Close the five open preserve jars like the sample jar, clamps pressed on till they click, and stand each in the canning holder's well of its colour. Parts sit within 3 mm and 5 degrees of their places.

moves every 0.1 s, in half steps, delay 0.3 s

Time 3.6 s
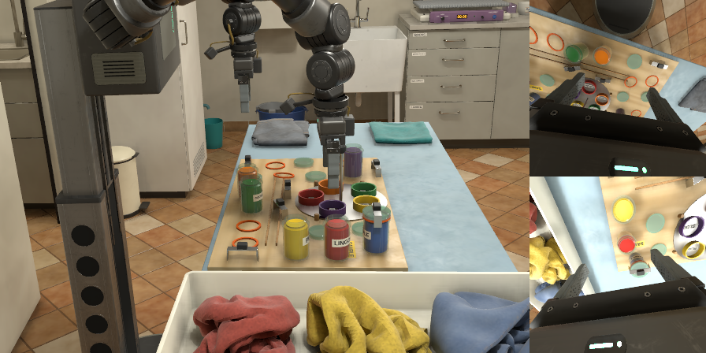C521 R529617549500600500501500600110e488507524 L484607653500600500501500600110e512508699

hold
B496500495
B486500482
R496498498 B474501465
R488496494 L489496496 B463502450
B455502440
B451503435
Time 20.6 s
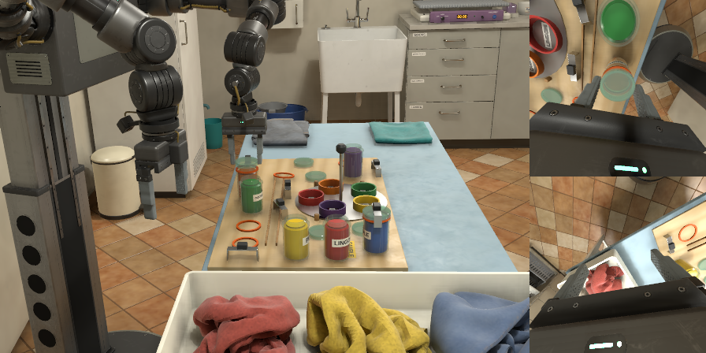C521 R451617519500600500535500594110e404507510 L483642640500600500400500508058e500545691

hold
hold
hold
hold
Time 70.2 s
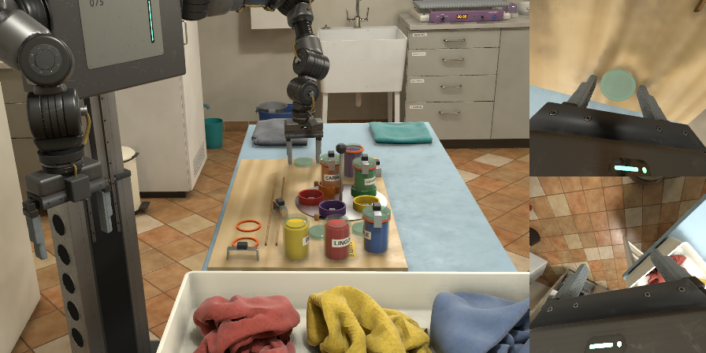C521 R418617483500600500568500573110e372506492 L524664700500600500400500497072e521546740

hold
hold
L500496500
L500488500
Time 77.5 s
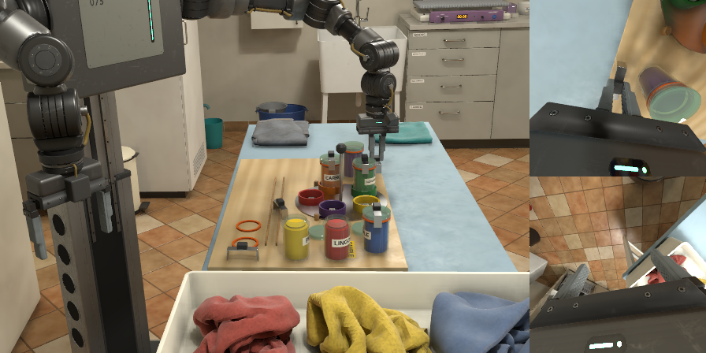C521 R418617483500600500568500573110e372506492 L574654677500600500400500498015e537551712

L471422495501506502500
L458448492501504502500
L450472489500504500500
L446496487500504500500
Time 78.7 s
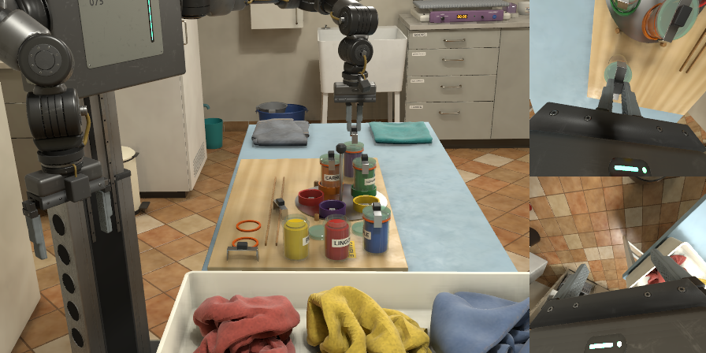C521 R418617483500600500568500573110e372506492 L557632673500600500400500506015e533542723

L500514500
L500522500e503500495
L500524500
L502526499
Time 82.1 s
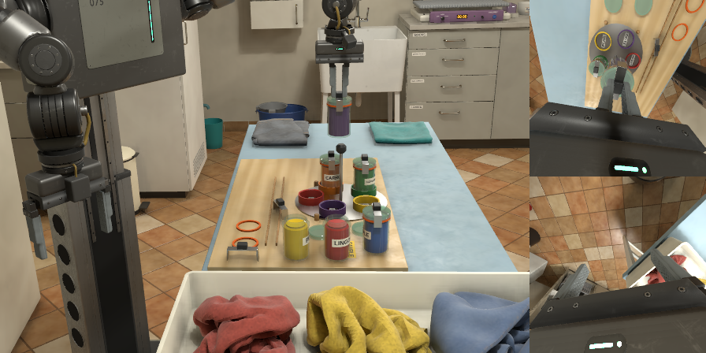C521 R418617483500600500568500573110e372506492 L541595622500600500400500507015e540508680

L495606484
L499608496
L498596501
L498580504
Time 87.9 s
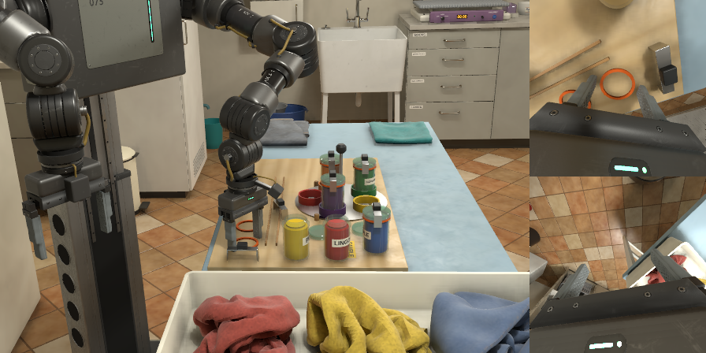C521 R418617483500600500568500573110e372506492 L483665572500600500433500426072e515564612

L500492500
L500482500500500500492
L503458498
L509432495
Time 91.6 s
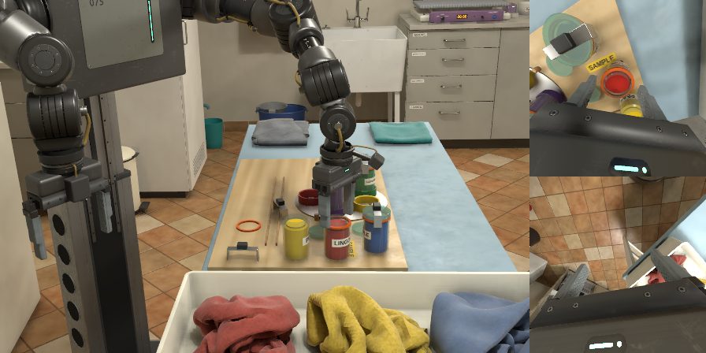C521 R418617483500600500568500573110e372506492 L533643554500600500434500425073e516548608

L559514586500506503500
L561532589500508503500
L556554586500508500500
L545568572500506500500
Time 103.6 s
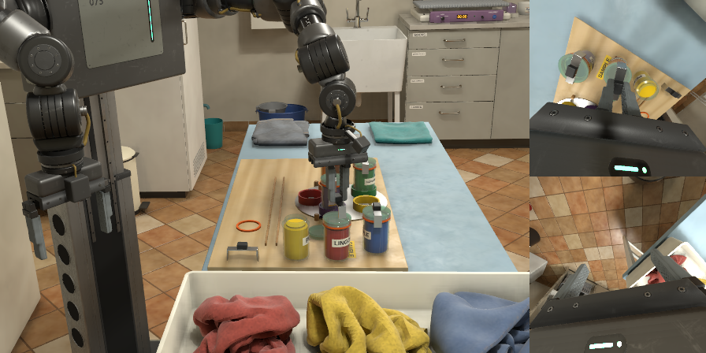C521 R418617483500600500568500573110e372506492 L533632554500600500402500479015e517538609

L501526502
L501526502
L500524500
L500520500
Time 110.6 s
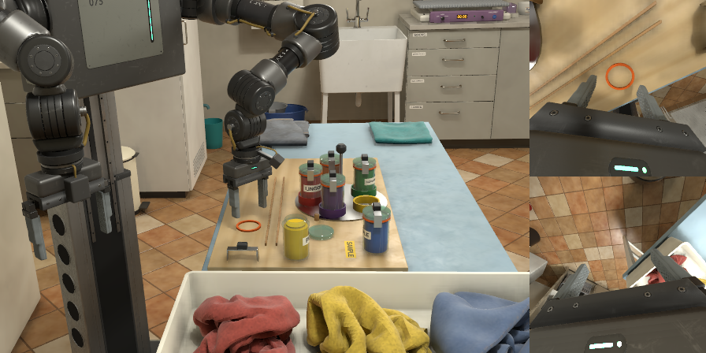C521 R418617483500600500568500573110e372506492 L485657595500600500426500433072e529557626

L500500500
hold
hold
L501506502
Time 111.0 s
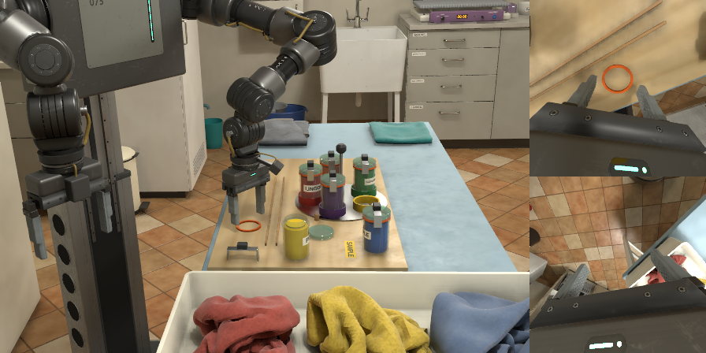C521 R418617483500600500568500573110e372506492 L484660594500600500429500430072e527560625

L501514502
L501522502
L501522502
L500518500
L500510500
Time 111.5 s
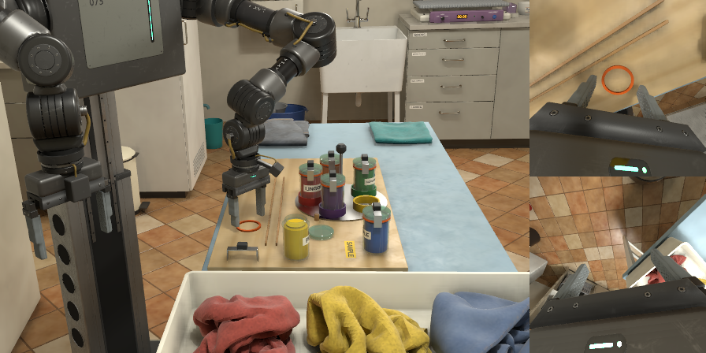C521 R418617483500600500568500573110e372506492 L484662595500600500429500430072e527561625

L500506500
L500502500
hold
L500500500500500500481
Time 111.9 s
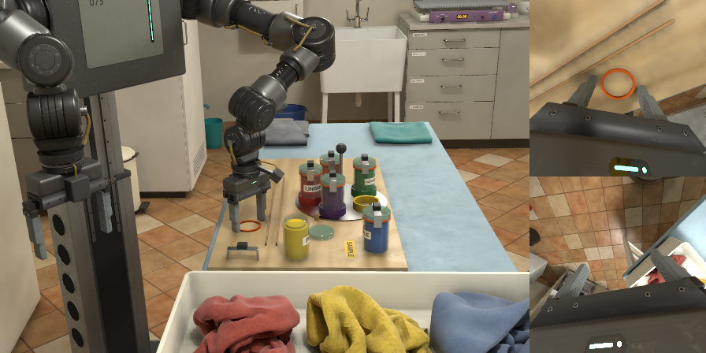C521 R418617483500600500568500573110e372506492 L484665595500600500429500430072e527564626

hold
hold
hold
L498498501
L498488501500500500492
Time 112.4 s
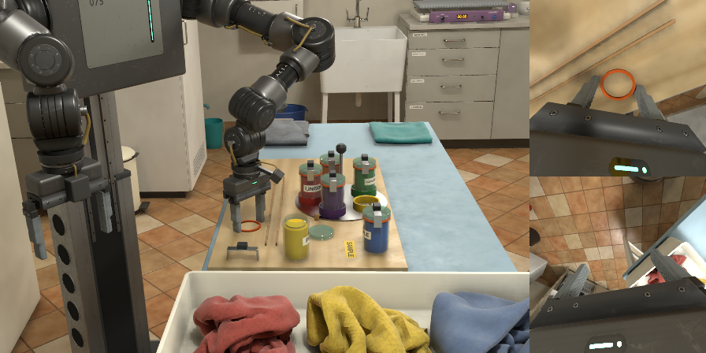C521 R418617483500600500568500573110e372506492 L485665595500600500429500430059e526564626

L500476500
L505456493500494500500
L510440484500490500500
L522428467500486500500e510436490
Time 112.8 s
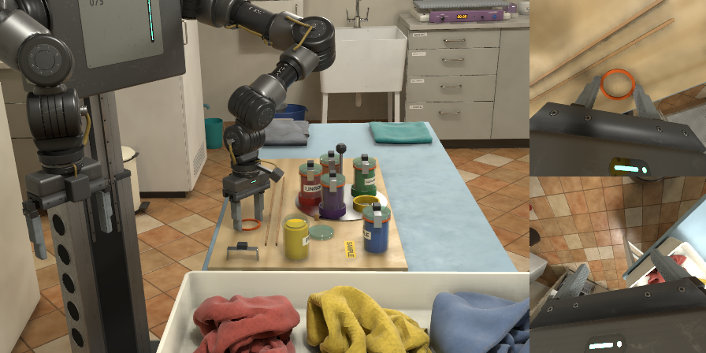C521 R418617483500600500568500573110e372506492 L484664595500600500429500430058e527564626

L536426448500486500500
L547434431500484500500
L551446423502484499500
L557458418500484500500
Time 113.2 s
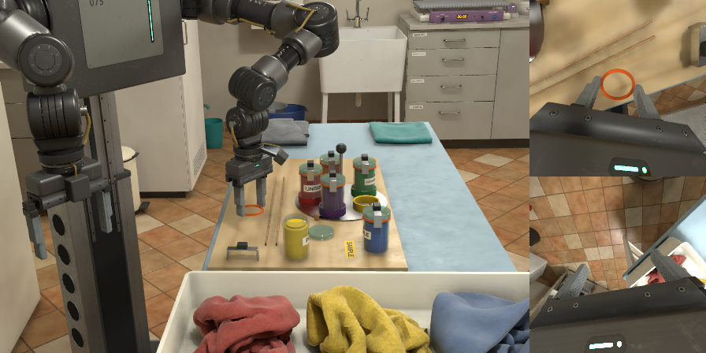C521 R418617483500600500568500573110e372506492 L488651590500600500434500425058e528555625

L559464414500484500500
L559472417500484500500
L556478422499484498500
L549490433499486498500
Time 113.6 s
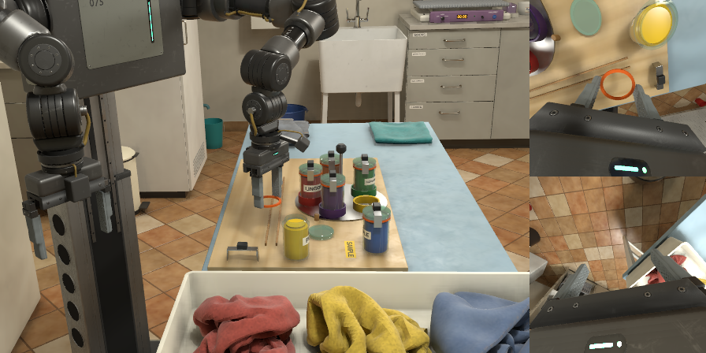C521 R418617483500600500568500573110e372506492 L498641574500600500443500418058e527545621

L539500446499490498500
L523510468499494498500
L513516484499496498500
L503512495
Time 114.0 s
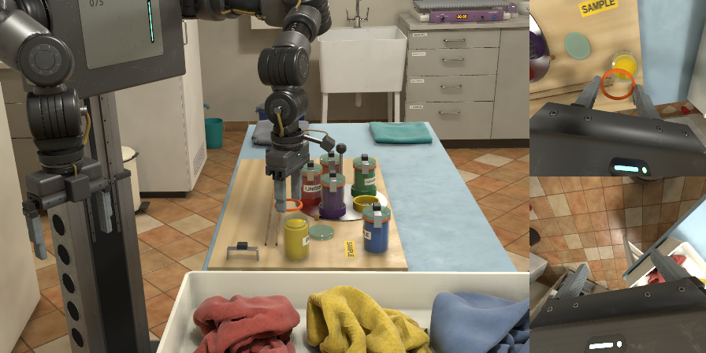C521 R418617483500600500568500573110e372506492 L509638560500600501451500413058e522543614

hold
L500500500
hold
hold
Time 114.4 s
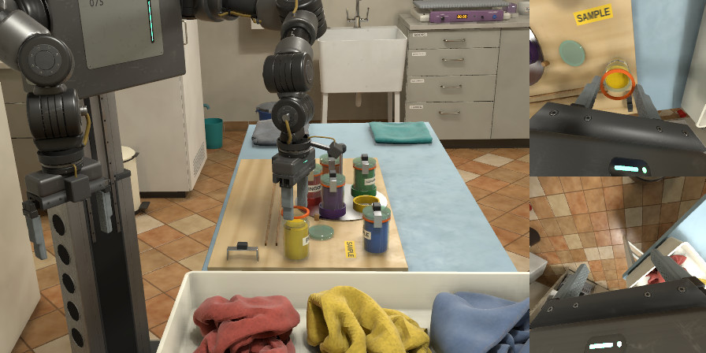C521 R418617483500600500568500573110e372506492 L511640556500600500453500411058e519545611

L501508502
L501516502
L501522502
L498522501
L498520501
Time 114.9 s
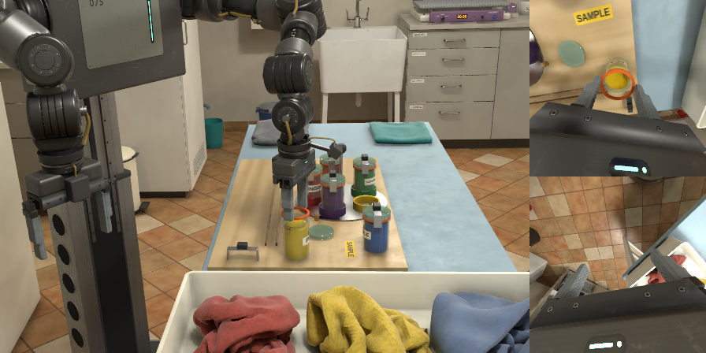C521 R418617483500600500568500573110e372506492 L511641556500600500453500411058e519545611

L500514500500500500514
L500508500
hold
hold
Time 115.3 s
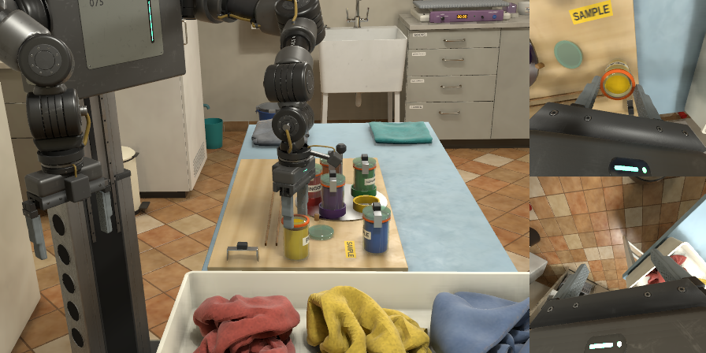C521 R418617483500600500568500573110e372507492 L511645556500600500453500411058e518548610

L501498502
L501488502
L501476502
L507466509500498500500
L514464524500496500500
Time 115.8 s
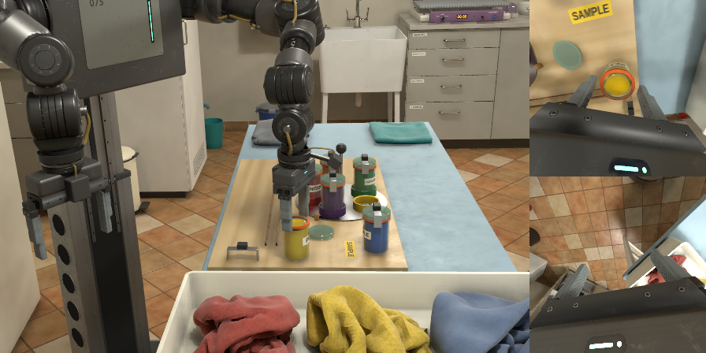C521 R418617483500600500568500573110e372507492 L511646556500600500453500411072e518549610

L529474549500494500500e541472542
L542488569500492500500
L549510581501488502500
L549526581501486502500
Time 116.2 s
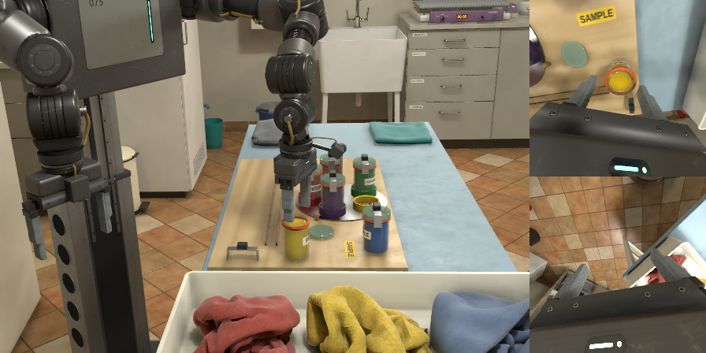C521 R418617483500600500568500573110e372507492 L512640558500600500455500411072e521545613

L542550569500486500500
L532568549500488500500
L519576531500490500500
L510568515500494500500
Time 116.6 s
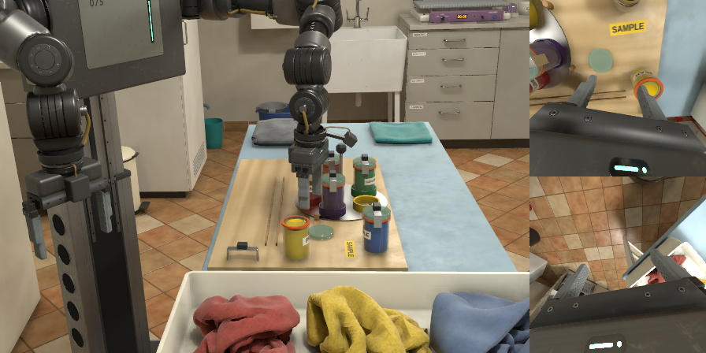C521 R418617483500600500568500573110e372507492 L522641573500600500461500408072e531544626

L505550506500496500500
L501532502
L501514502
hold
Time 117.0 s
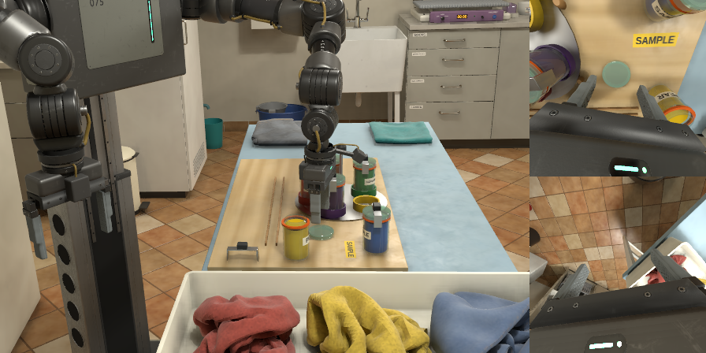C521 R418617483500600500568500573110e371506492 L526655580500600500468500405072e533553632

hold
hold
L498508501
L498516501
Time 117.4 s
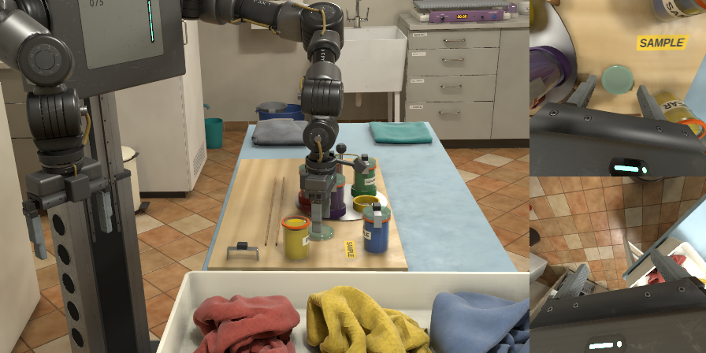C521 R418617483500600500568500573110e372506492 L527659581500600500469500405072e532556632

L498522501
L500522500
L500520500
L501514502
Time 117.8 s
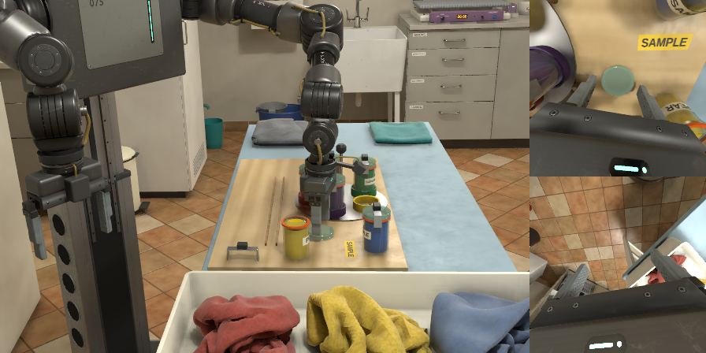C521 R418617483500600500568500573110e372507492 L526661581500600500469500405072e532557632

hold
hold
L500500500
L500500500500500500480
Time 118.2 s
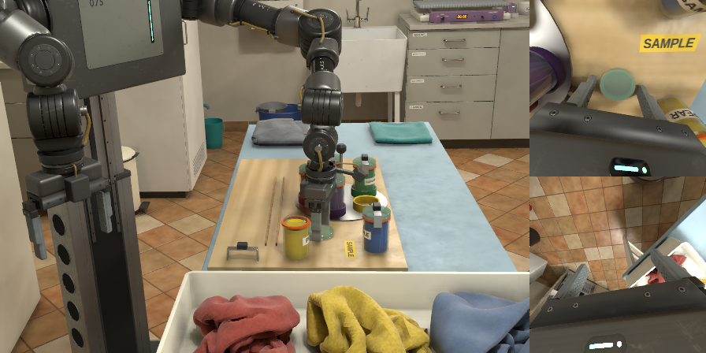C521 R418617483500600500568500573110e372507492 L526664581500600500469500405072e531560631

hold
hold
hold
L500494500
L500486500
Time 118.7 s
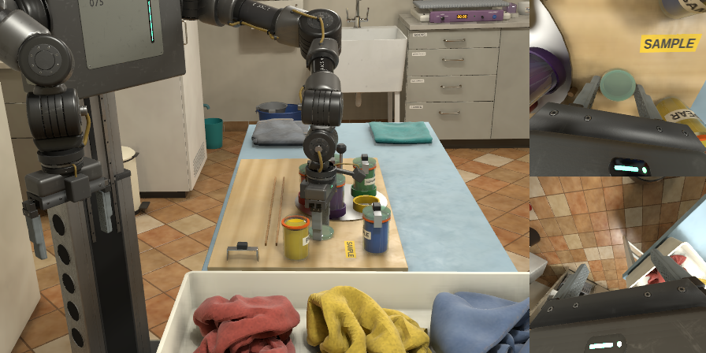C521 R418617483500600500568500573110e372506492 L527664581500600500469500405059e531560631

L499468498500498500490
L494448499
L485428491
L472414481500498500500e504440489
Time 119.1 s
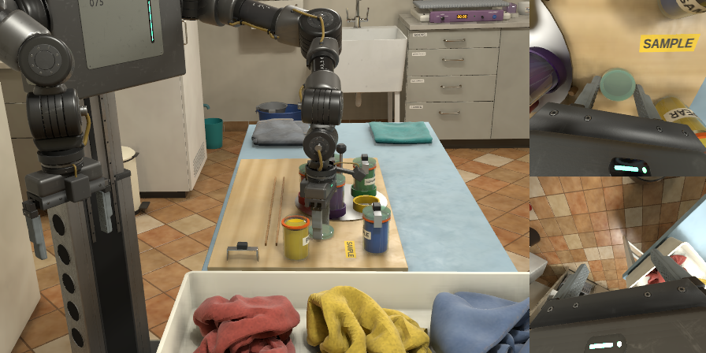C521 R418617483500600500568500573110e372507492 L527663581500600500469500405059e531559631

L458416467
L448426452500496500500
L447444437
L456460423501496502500
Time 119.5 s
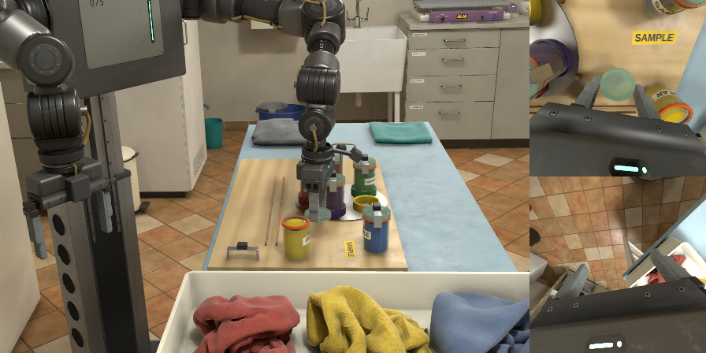C521 R418617483500600500568500573110e372506492 L524650579500600500470500405059e533551631

L467478424
L479496432500498500500
L488508453
L496516475
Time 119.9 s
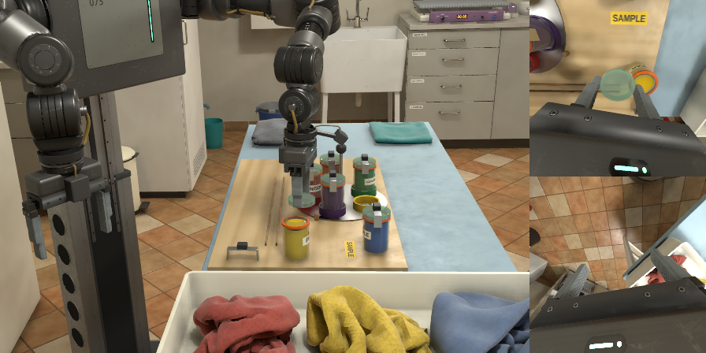C521 R418617483500600500568500573110e372506492 L514638567500600500472500404059e527544621

L500512490
hold
L500502500
hold
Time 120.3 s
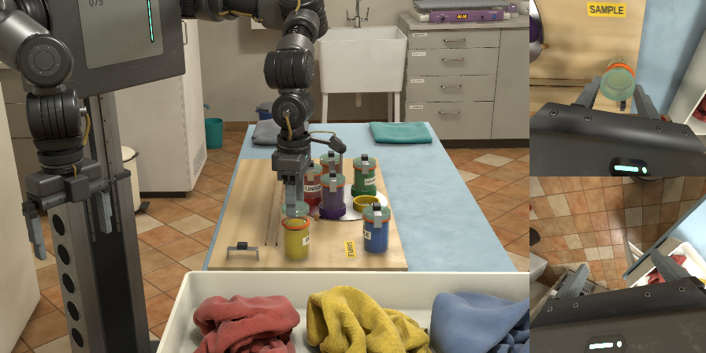C521 R418617483500600500568500573110e372506492 L511639557500600500473500404059e520545612

hold
L500504500
L498510501
L498516501
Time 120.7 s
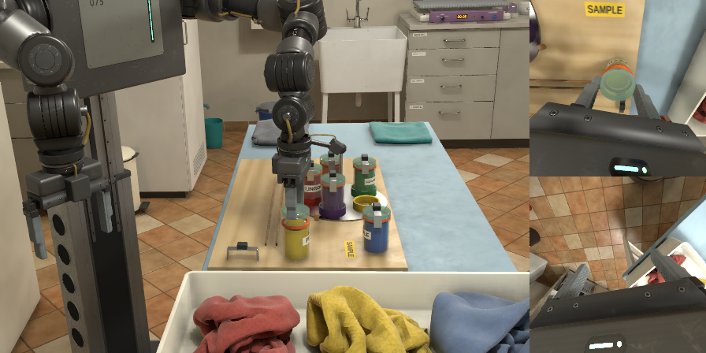C521 R418617483500600500568500573110e372506492 L511640556500600500473500404059e519546611

L500518500
L500516500
L500510500500498500515
L500504500500500500513
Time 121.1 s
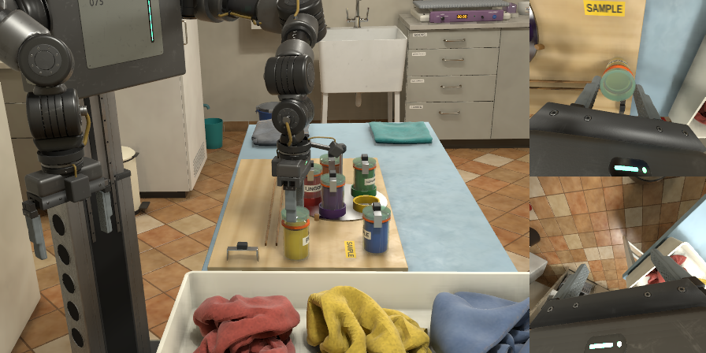C521 R418617483500600500568500573110e372506492 L511642556500600500473500404059e519547611

L500502500500500500500
hold
L500498500
L500488500
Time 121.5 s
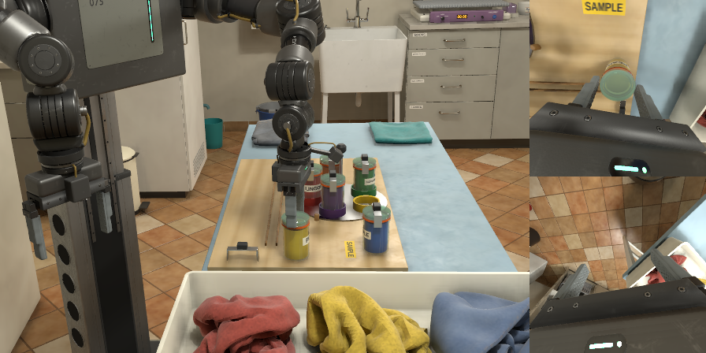C521 R418617483500600500568500573110e372506492 L511644556500600500473500404070e518549611

L497476500
L484468500500498500500
L466470499500496500500
L437486494500492500500e486492486
